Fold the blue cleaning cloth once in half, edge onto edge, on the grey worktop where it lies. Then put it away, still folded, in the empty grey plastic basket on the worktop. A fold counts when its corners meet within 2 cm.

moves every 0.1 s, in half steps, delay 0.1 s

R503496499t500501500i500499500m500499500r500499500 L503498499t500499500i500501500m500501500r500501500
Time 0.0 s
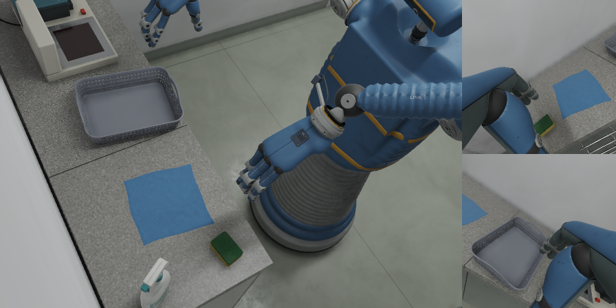C558 R495771530500600499414500449154t526483696i537667699m507668700r478668694e576706644 L572762395500600500586500551154t527517696i537333698m507332700r478331694e698647382

R503498490t500509502i500491501m500491500r500491500 L499500497t500491502i500509501m500509500r500509500
R504502475t500512502i500487501m500488500r500488500 L491506495500502500500t500488501i500513501m500512500r500512500
R503508452t500515501i500487500m500488500r500488500 L478514490500506500500t500485501i500513500m500512500r500512500
R503514431500498500500t500511500i500488500m500488500r500488500 L466522487500508500500t500488500i500512500m500512500r500512500
R502518408t500509499i500488500m500488500r500488500 L453530482501510503500t499488500i500512500m500512500r500512500
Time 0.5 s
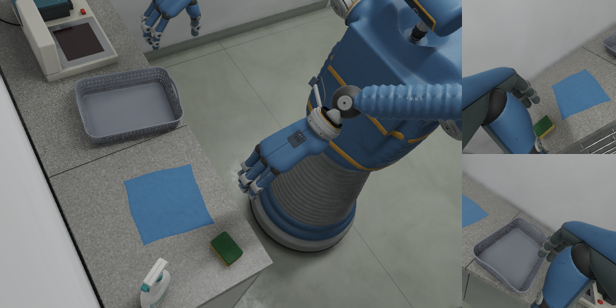C558 R495772525501600500414501449128t527498698i537651700m507654700r478654694e574703641 L569763394500600500587500549128t527502698i537349700m507346699r478345694e696648381

R502524390499496502500t500511500i500487500m500488500r500488500 L444536481501510503500t500488500i500513500m500512500r500512500e437540482
R503526379t500512500i500488500m500488500r500488500 L438538480501512503500t500488500i500512500m500512500r500512500e432546479
R503528375498496504500t500512500i500488500m500488500r500488500e445456387 L436540479501512503500t500489500i500512500m500512500r500512500e430548478
R503528375t500510500i500488500m500488500r500488500e447466383 L436540479500512504500t500490500i500512500m500512500r500512500e431550481
R502526374495496504500t500509500i500488500m500488500r500488500e449474380 L435540481500512504500t500491500i500512500m500512500r500512500e432552482
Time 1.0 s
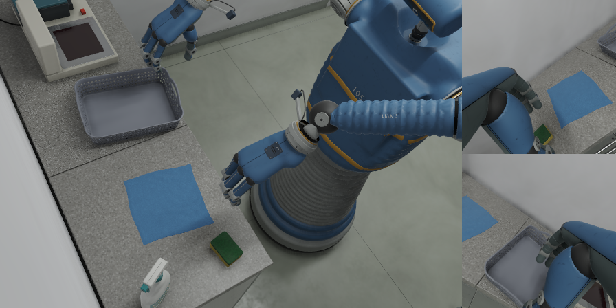C558 R495778501502600501415502447091t527516698i537630700m507634700r478634694e565689621 L556772390502600500591498542089t526483698i537370700m507366700r478366694e684655377

R503528372t500510500i500488500m500488500r500488500e452482377 L435540481500512504500t500491500i500512500m500512500r500512500e434556483
R503526372495496504500t500509500i500488500m500488500r500488500e455488376 L435540481500512504500t500491500i500512500m500512500r500512500e435560481
R503528372t500509500i500489500m500488500r500488500e459496374 L434540478499512506500t500491500i500511500m500512500r500512500e437562482
R502526374496496503500t500510500i500495500m500495500r500495500e461502373 L434540478499512506500t500490500i500505500m500505500r500505500e437566482
R502528374t500510500i500497500m500495500r500495500e466510373 L434540478499512506500t500490500i500503500m500505500r500505500
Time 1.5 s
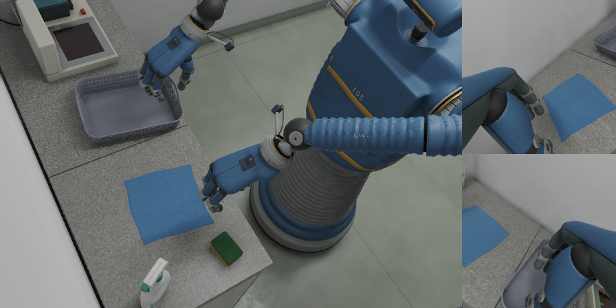C558 R494785474501600501416502445057t527530698i537611700m507614700r478614694e556684595 L542781385502600500594498533056t527469698i537389700m507386700r478386694e672666373

R502528374495496504500t500501500i500497500m500498500e469516372 L434540478500512504500t500499500i500503500m500502500
R502530374t501508498i500493499m500494499e473522372 L436542479500512504500t501492498i500507499m500506499
R501532376495498504500t500503500i500499500m500499500e478530372 L436546479500512504500t500498500i500501500m500501500
R501538376495498504500t500511498i500497499m500498499e480538371 L438550480499512506500t500490498i500503499m500502499
R502546381t499500501i500504501m500501501e484546373 L438558480499512506500t499501501i500496501m500499501
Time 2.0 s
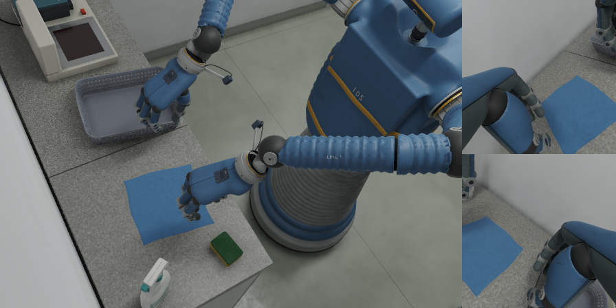C558 R494793447501600501418502443042t527540697i537607699m507610699r478611694e551685569 L527791381502600500597498524042t527460697i537393699m507391699r478389694e661680370

R501556387495496504500e485554379 L441566482499510506500
R501568396e487564384 L447576485500510504500
R500580411i500501500e489570397 L455584487500508504500i500499500
R502584428e490574408 L463586489500506504500
R501572448 L474576493499504506500
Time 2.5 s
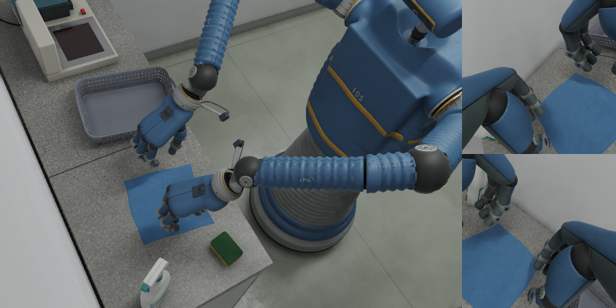C558 R494807424501600501419502441044t526540698i537610700m507610700r478611694e549695544 L515807377502600500599498516044t526460698i537390700m507390700r478389694e650697369

R502552467 L484554496
R500528482 L492528498499502506500
R501510494498498504500
hold
hold
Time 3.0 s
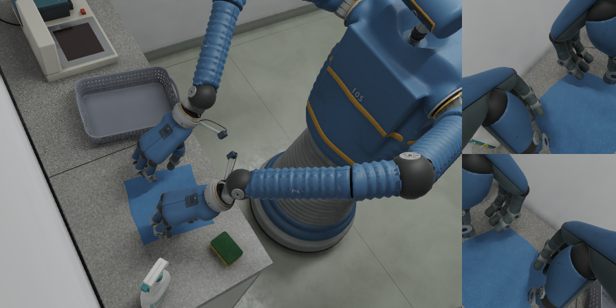C558 R494817418500600500419500441044t526540698i537610700m507610700r478611694e549702535 L511817375499600500599500514044t526460698i537390700m507390700r478389694e646706369

hold
hold
hold
R504494505 L504494505
L504492505
hold
